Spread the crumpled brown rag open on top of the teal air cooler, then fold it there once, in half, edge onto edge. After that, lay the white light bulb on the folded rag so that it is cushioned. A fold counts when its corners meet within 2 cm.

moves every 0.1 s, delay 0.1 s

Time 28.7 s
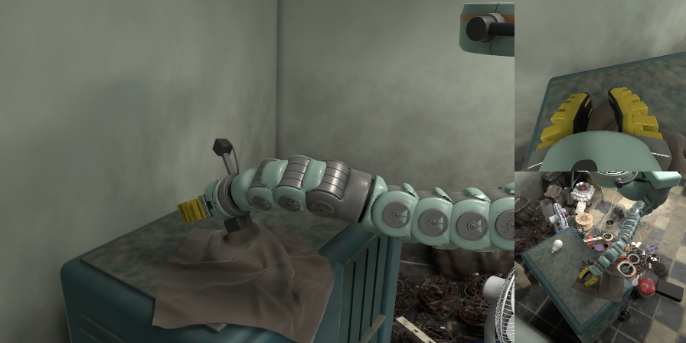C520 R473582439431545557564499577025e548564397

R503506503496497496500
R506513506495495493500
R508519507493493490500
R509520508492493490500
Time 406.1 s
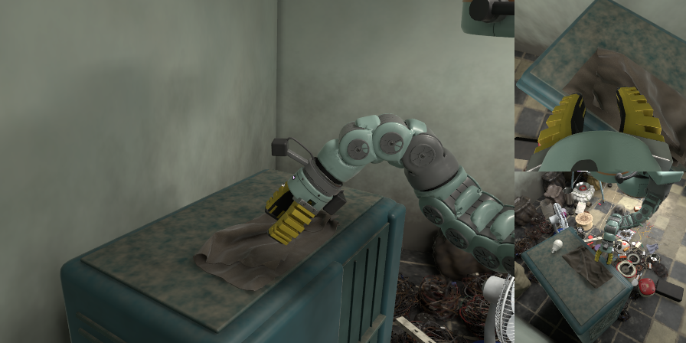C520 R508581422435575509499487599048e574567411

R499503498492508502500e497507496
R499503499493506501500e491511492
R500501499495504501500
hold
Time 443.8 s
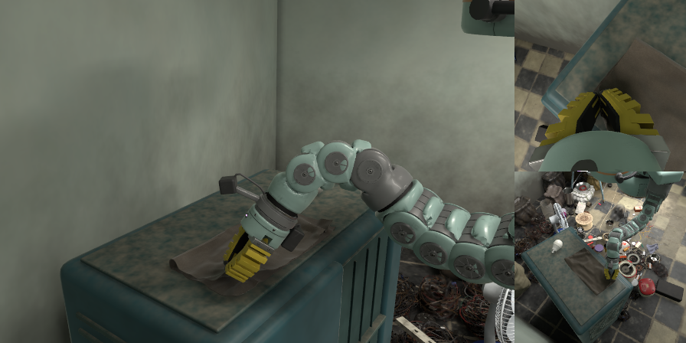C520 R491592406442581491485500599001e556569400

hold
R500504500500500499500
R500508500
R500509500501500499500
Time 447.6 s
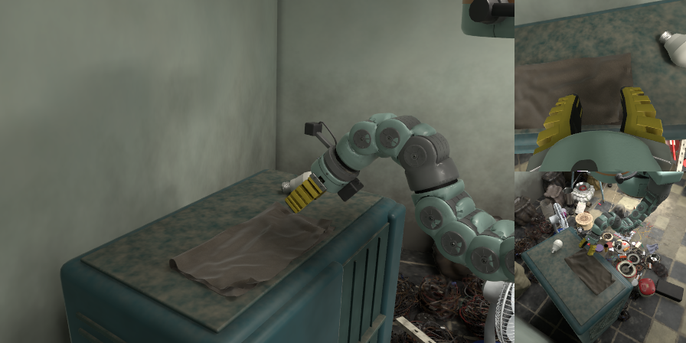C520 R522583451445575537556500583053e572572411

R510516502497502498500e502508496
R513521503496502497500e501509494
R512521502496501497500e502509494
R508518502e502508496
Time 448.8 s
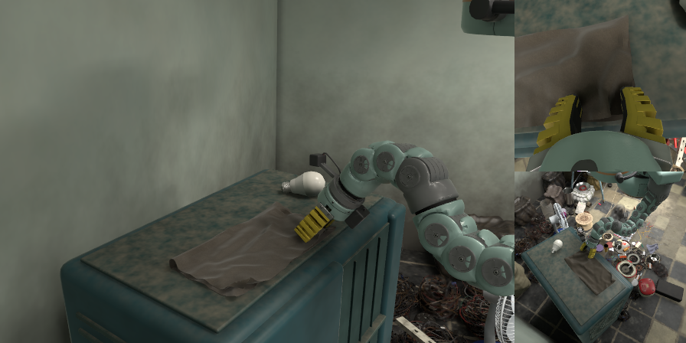C520 R527599452451581533558502581053e572579406

hold
R500502499499500500506
R500502499499500500512
R499502498e497499496
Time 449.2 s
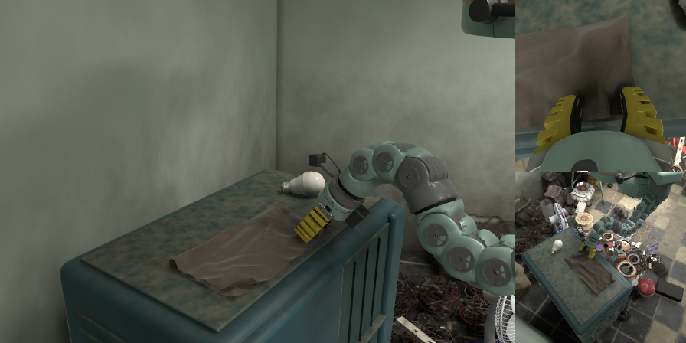C520 R527599452452581533558501581053e572579406

R499503497500499500517e495499494
R498502497e495499494
R498501498500500500507e496499496
R497501498e497499496
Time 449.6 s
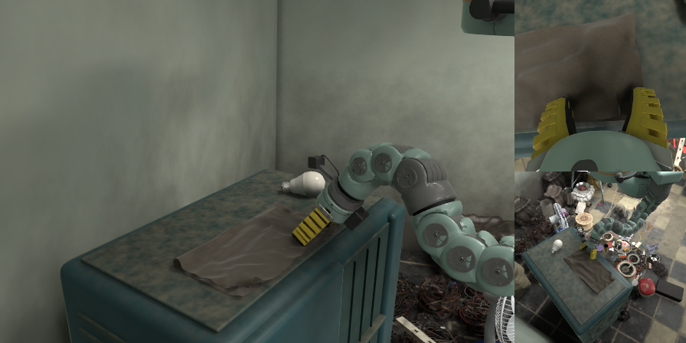C520 R526599451452581533558501582072e571579404

R497501498e497499496
R497501497e496499495
R498501497e497499495
R499500498500500500497
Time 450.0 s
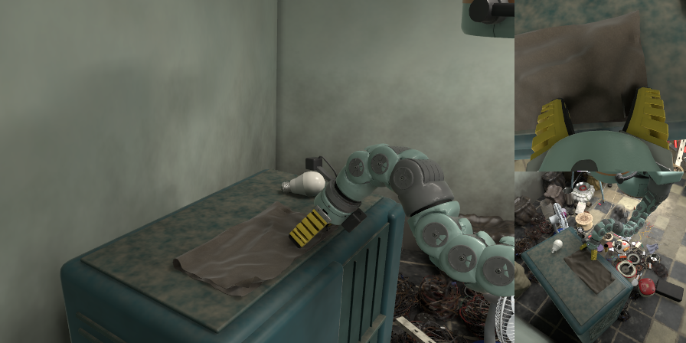C520 R525600450452581533558501582078e569578402

R499500499499500500508
hold
R500500500500500500490
R500501500500500501510
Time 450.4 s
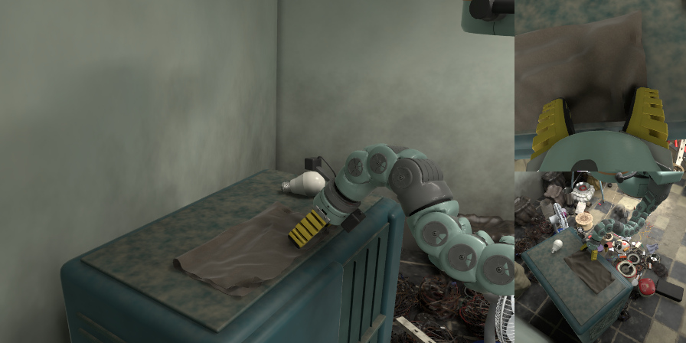C520 R525600450452581533558501582076e569578402

hold
R500501500500500500500
R499502499500500500505
hold
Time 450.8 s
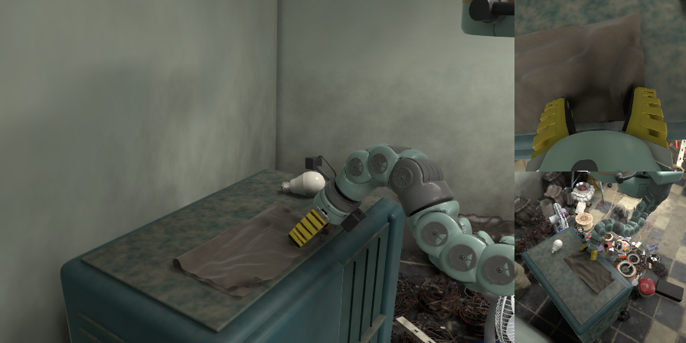C520 R525600450451581533558501582076e569578402

hold
hold
hold
hold
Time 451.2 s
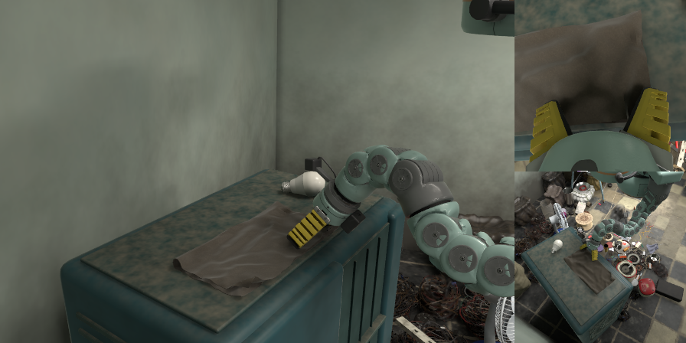C520 R525600450451581533558501581078e569578402

hold
R502494500500500499495
R504488501500499499490e496490500
R503489502e496489499
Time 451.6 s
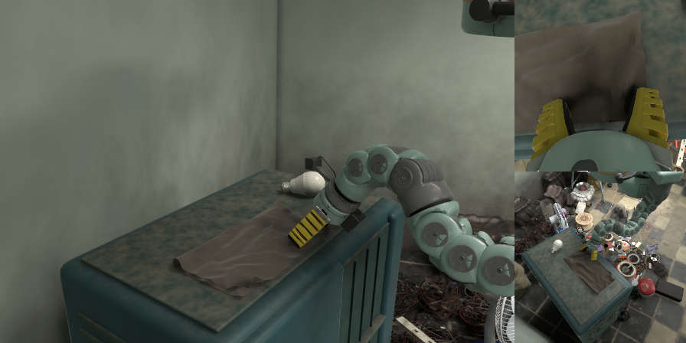C520 R525599450452581533558501581074e568577402

R503494502500500500494e498493499
R504497503e499495501
R505498504499500500491e502497502
R505498504e502497502
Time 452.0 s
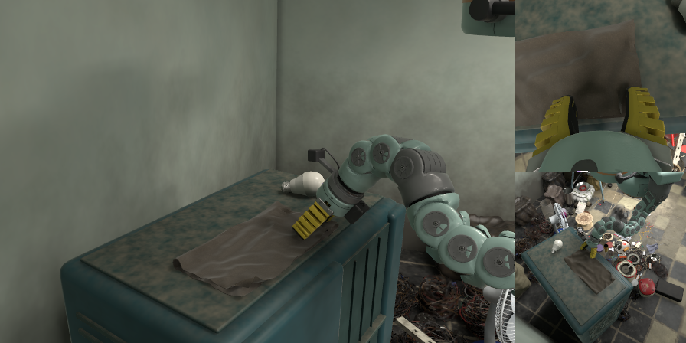C520 R526595451452581533558501582064e567574401

R505498503500500500489e501497501
R505498503e501497500
R505499504500500500492e501496501
R503499503e501496501
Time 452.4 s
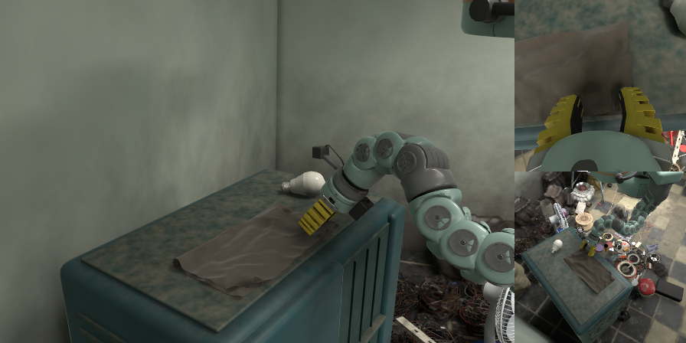C520 R529595452452581533558501582050e568573402

R502500502e501497499
R501504500e500500498
R501509500e501504497
R500511500e501505498
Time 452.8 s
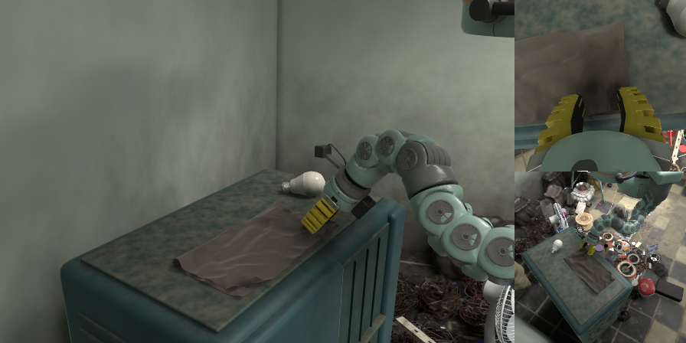C520 R530596453452581533557501582046e568572402

R500510500
R500506500
hold
hold
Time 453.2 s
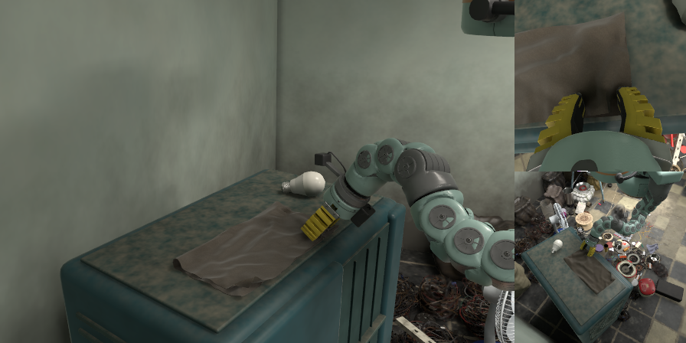C520 R530598453452581533557501582046e569574401

R500502499500500500504
R500503499500500500510
R499503498
R498503497499500500514
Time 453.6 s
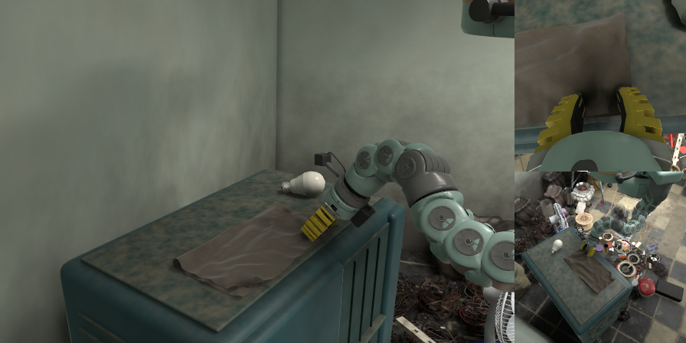C520 R530599453452581534557500582047e569574400

R498503497
R498503497499500500505
R497503496
R497503496
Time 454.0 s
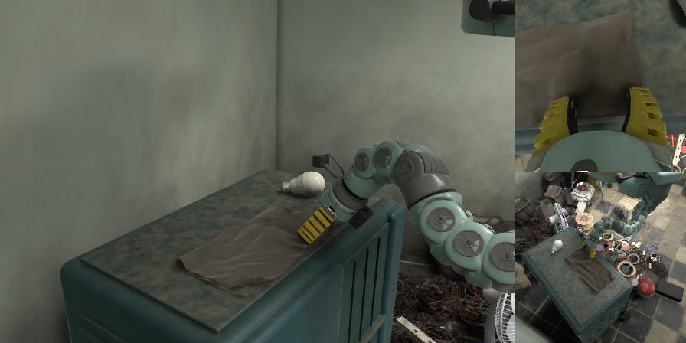C520 R529599452452581533557501582069e568574400

R497503495500500500497
R496504495
hold
hold
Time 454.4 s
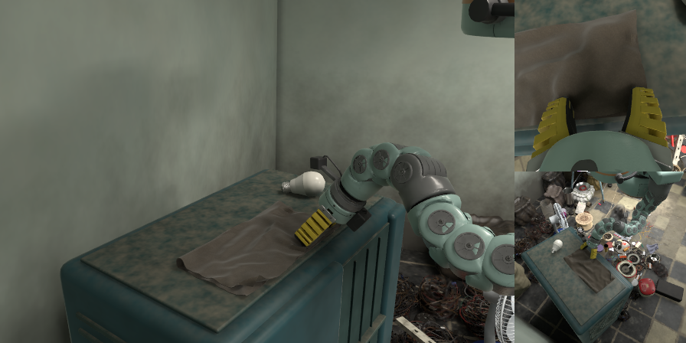C520 R527599451452581534558500582070e567574398

hold
hold
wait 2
R500496498499499501500
R500489498499499502496
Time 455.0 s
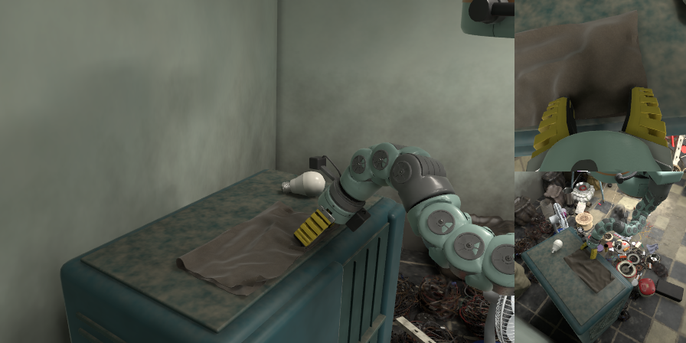C520 R527599451452581534557500582069e567574398

R497485496500499502500
R493485492501497502492
R485486482501493502500e493490488
R477487474501489502485
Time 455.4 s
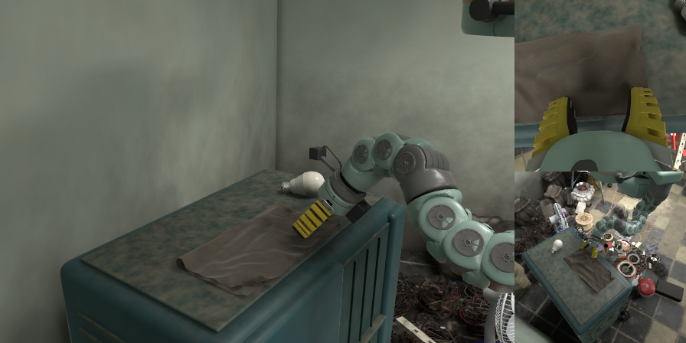C520 R524592446447579531552501585063e565570396

R472487469502487503500
R472487467502487503490
R472487467501487503500
R474488470501488503493
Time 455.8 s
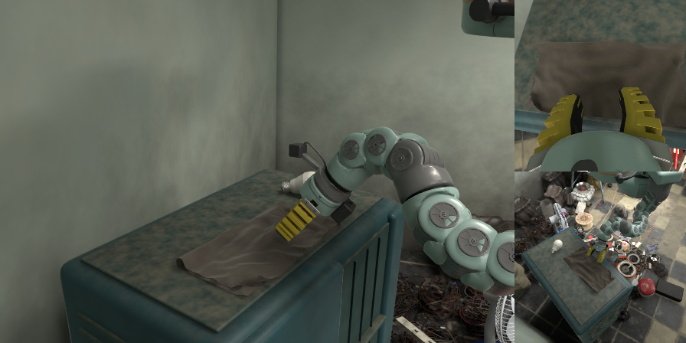C520 R513587434440577523537501593048e562568390

R480491476501491502500
R486494483501493501500
R492497491
hold
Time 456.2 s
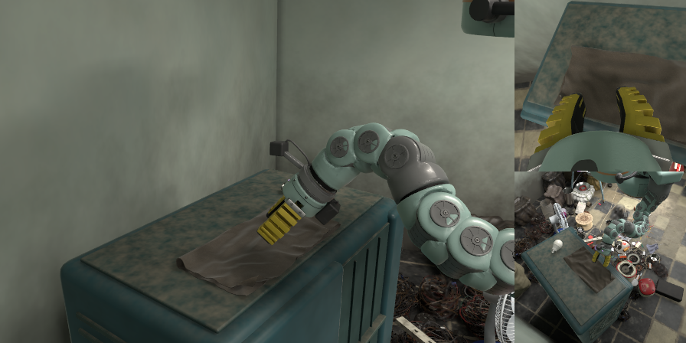C520 R505584425436575517525500597045e559565386

hold
hold
R497502498499498498500
R495504495499496495500
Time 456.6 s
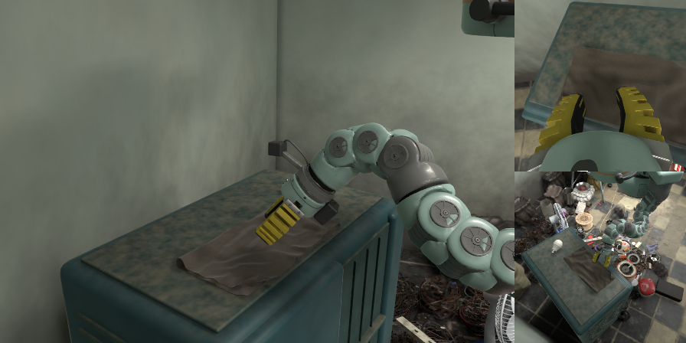C520 R505584424436575516524500597045e559565385

R493505494499495493500
R492506493499495493500
R492508492499495492500
R492507491499494492500
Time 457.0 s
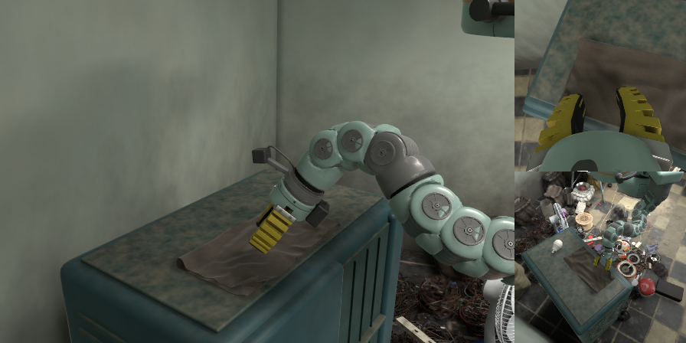C520 R502587421443582511517499598045e557563389

R492506492499494492500
R492507492499494492500
R492507492499495492500
R492507492498495492500
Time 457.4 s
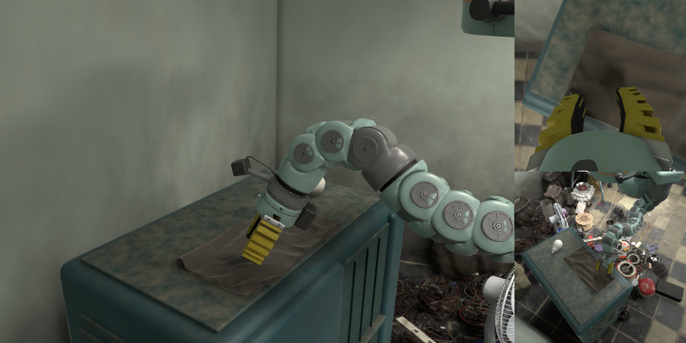C520 R498590417454589505508498600045e555560394

R493505493498495493500
R495504495499496495500
R497502497499498497500
hold
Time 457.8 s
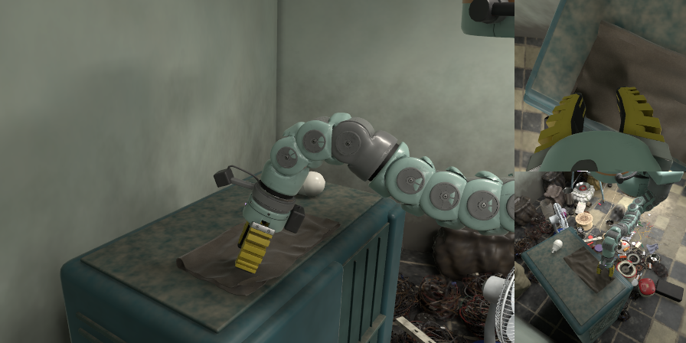C520 R495593415463593501502500600045e552555401

hold
hold
R500501500498498500500
R500501500495497500500
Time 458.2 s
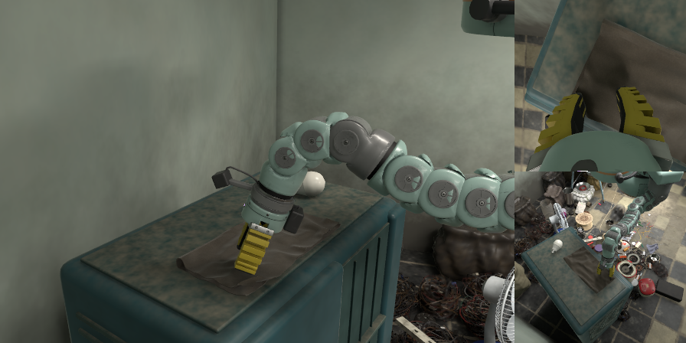C520 R495593415463593500502501600045e552555401

R500501500494497500500
R500501498494497500500
R500502499493496499500
R499501499493496499500
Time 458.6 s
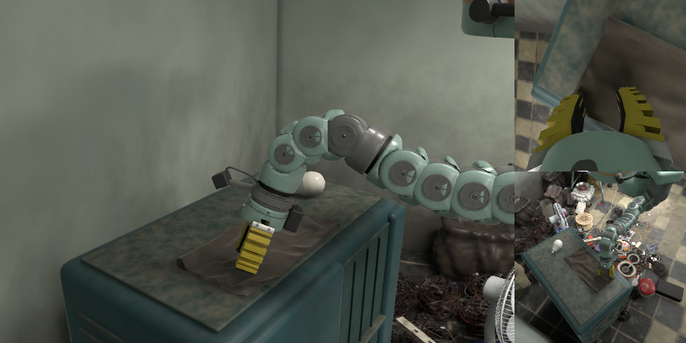C520 R495593414463593490497510599045e552554405

R499500501494497500500
R500501498493497500503
R501502499493497499500
R500500500494496500500
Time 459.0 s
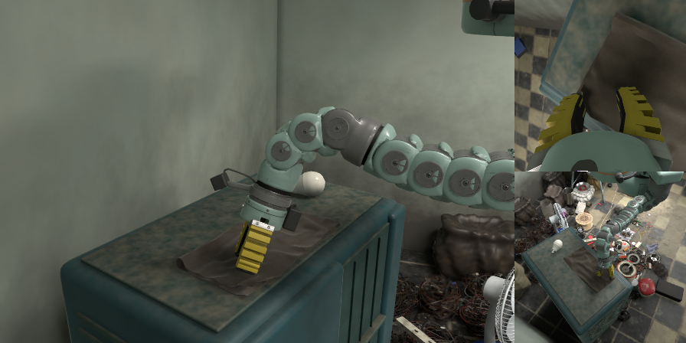C520 R495594414465591479492520598045e552551411

R500501499494496499500
R500501500493497499500
R500501500494497500500
R500503499495497500500
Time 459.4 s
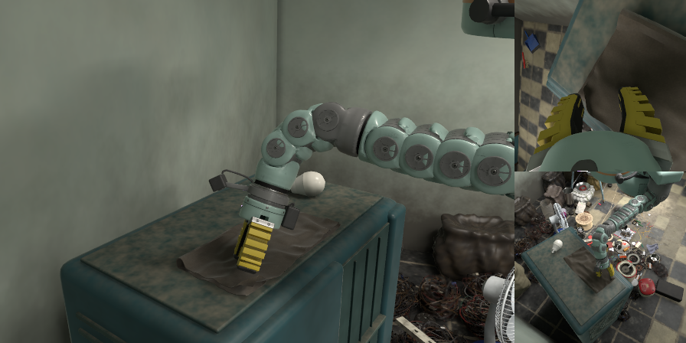C520 R495594414467589468488530595049e550546415

R500506499497498500500
R500506500
R501506500
hold
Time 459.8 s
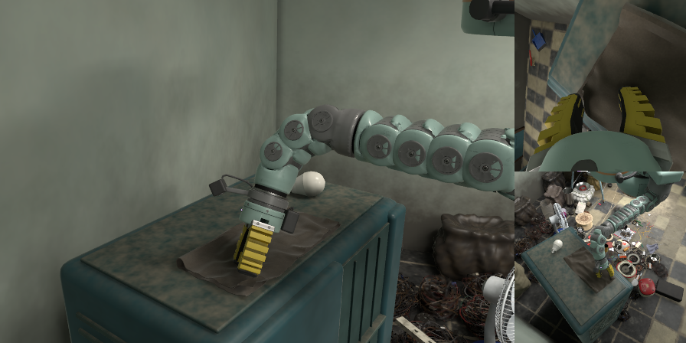C520 R495596414467587464485533593049e549545415

hold
R501502500499500499493
hold
hold
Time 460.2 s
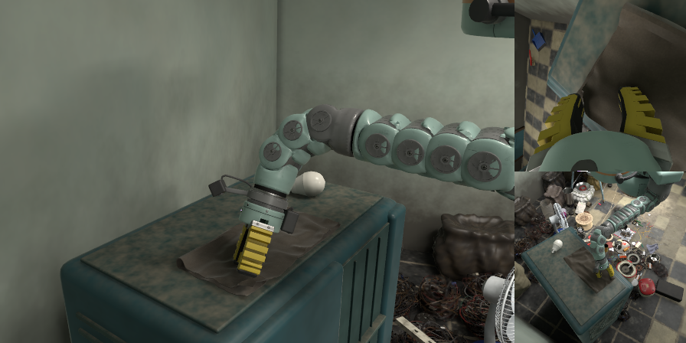C520 R495596414468587463485534593049e548545415

hold
hold
hold
R500502500500500500497
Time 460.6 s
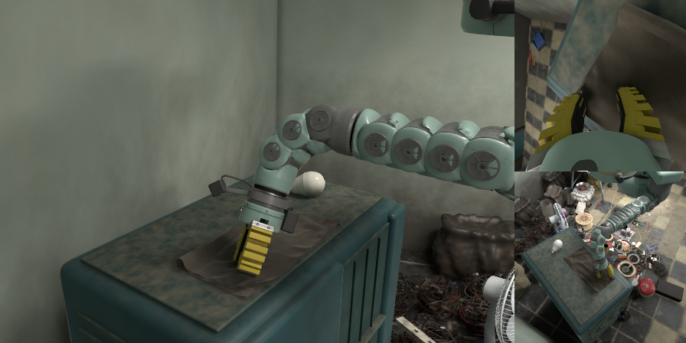C520 R495596414468587463485534593044e548544415

R501502501499500499500
R501502501498500499496
R502502501e498507498
R502503501501500500495e501512497
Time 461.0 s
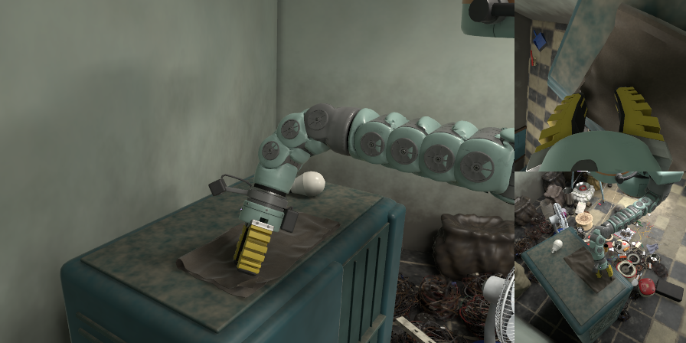C520 R495596415468587462485535593040e547544414

R501503501503500500500e502513496
R500503501503500500496
R501503501502501500500
R501502501502500500500
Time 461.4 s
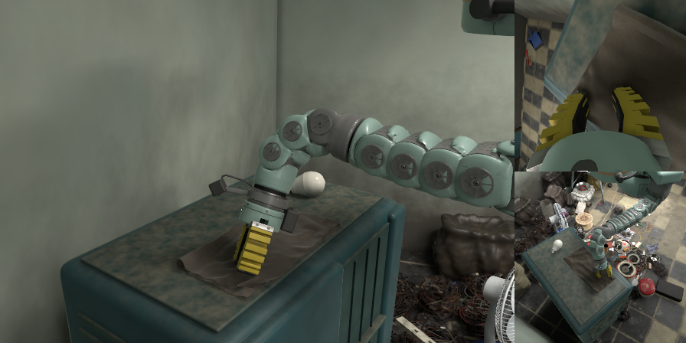C520 R495597415468588465485531594034e547548413

R501503501502500500500
R500502502
hold
hold
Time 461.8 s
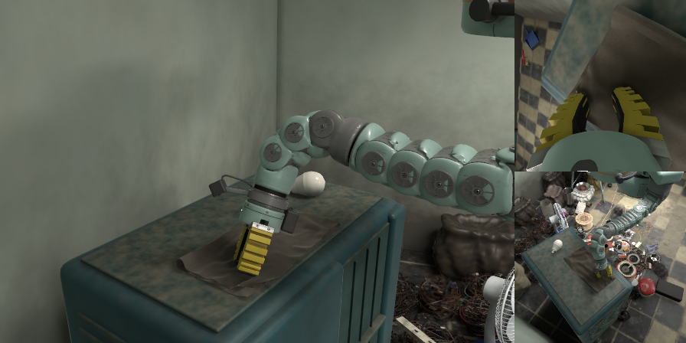C520 R495597416468589467485529594034e548551412

R501502500501500500497
hold
hold
hold
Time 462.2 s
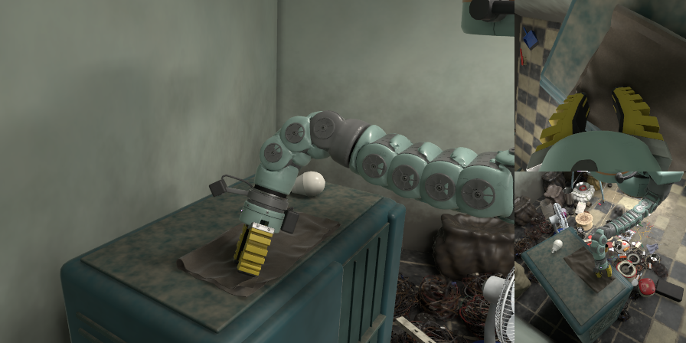C520 R495597415467589468485528595034e548551412

hold
hold
hold
R499501501497500500500
R500501501495501500505
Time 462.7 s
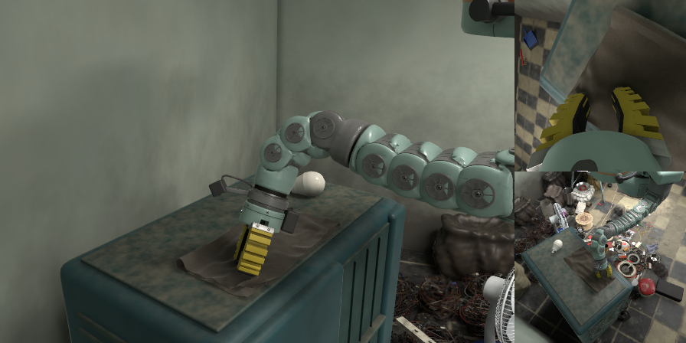C520 R495597416467589468485529595032e547549412

R502501501496501499500
R503502500498500499511
hold
R502503500499500500505
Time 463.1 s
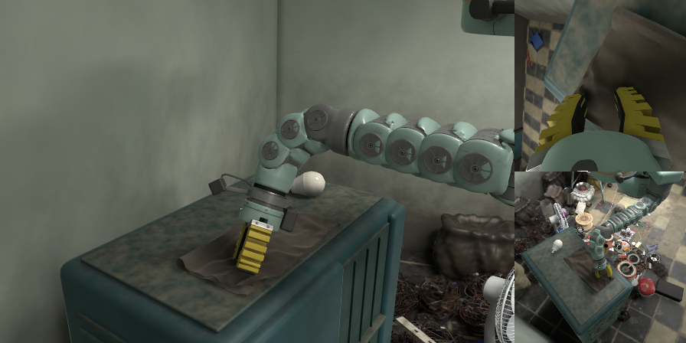C520 R495596416468588464485533593044e547544414

R502502497498500499500
R503502495497500499497
R502502494
R501502495499500500497
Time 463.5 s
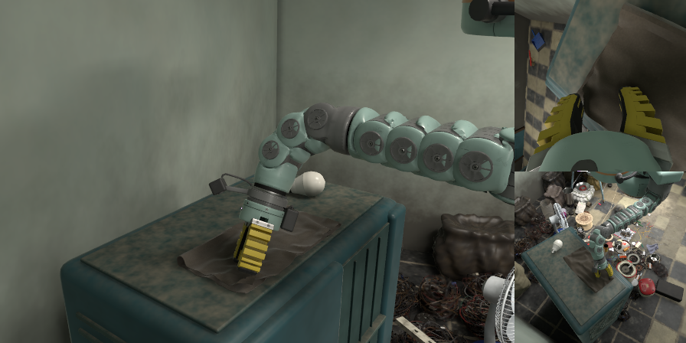C520 R495596415468587463486534593050e547544414

R500503495502500500500
R500504497504500500500
R501504497506500500500
R501504498506500501500
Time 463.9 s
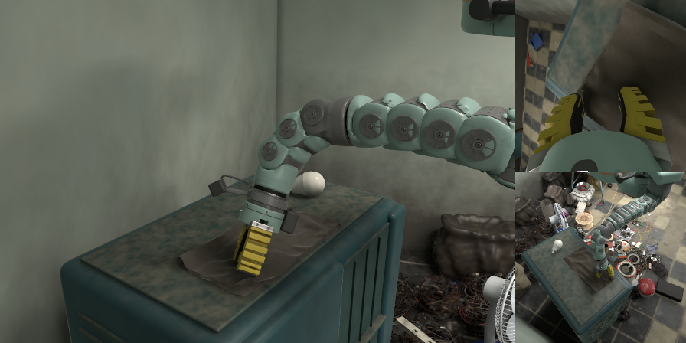C520 R495596414467588466486531594049e546537413

hold
R501502499501499500500
hold
hold
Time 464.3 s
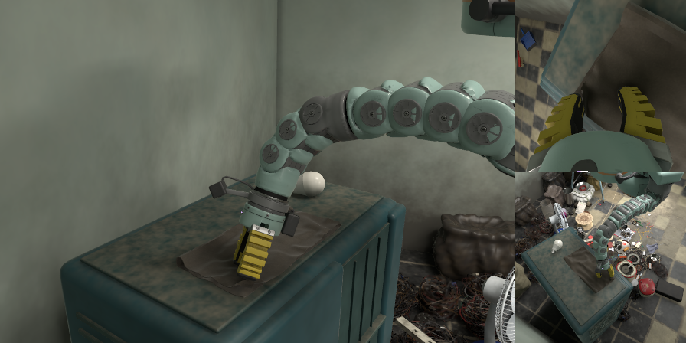C520 R495597414467590471485525596048e545532411

R501502500500500500490
R501502500500500500490
R500502499500500500490
hold
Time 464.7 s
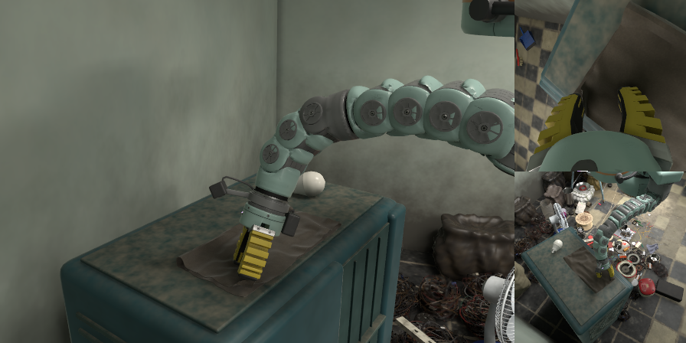C520 R495597414466590471485525596048e545532411

R501502499499500499500
R501502500499500499497
hold
hold
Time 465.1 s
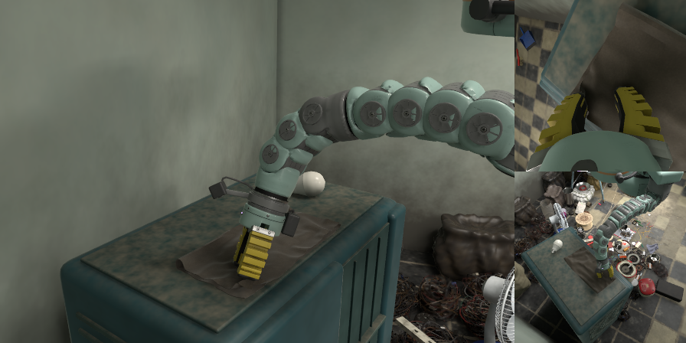C520 R495597414467590471485525596040e545532411

R500501502500500500495
hold
R501502502501500500490
R501502502
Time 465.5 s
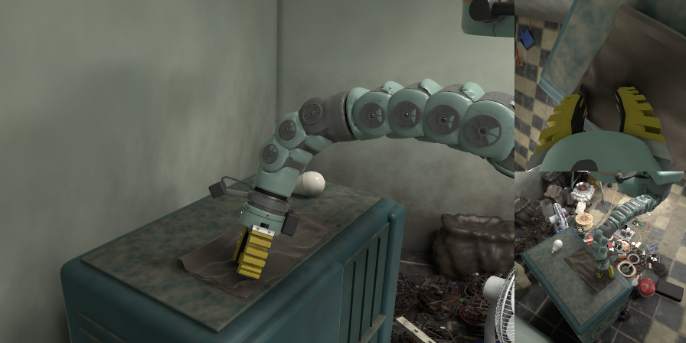C520 R495597414467590471485525596040e545533411

R500502501501500500500
hold
hold
hold
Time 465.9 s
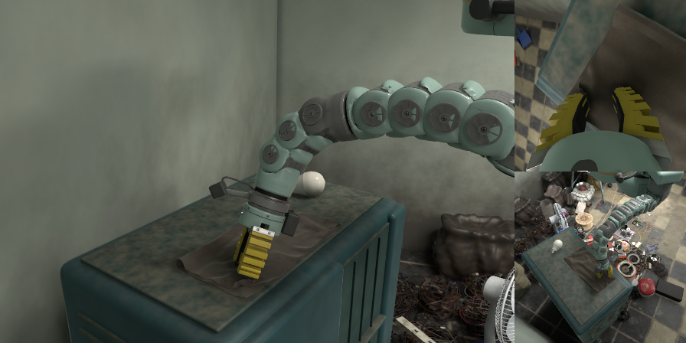C520 R495597415467590473485523596035e545532411

R500501501501500500495
R500502502501500501491
R500502502503500501500
R500502502505500501500
R498500502505500501500
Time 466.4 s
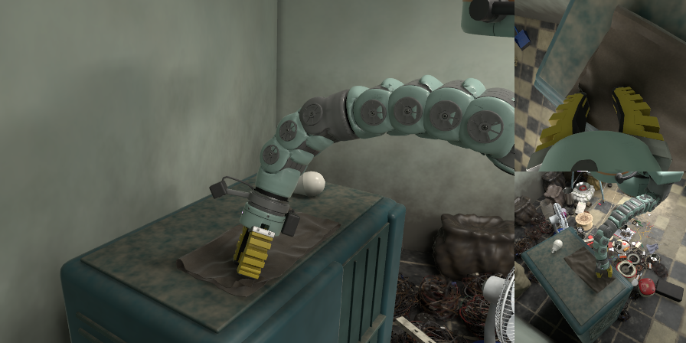C520 R495597415466591475485521597034e545531411

R498499501505500501500e504500499
R499501500506500501500e507504499
R501502499507500501500e510506497
R502502496508500502500e512507494
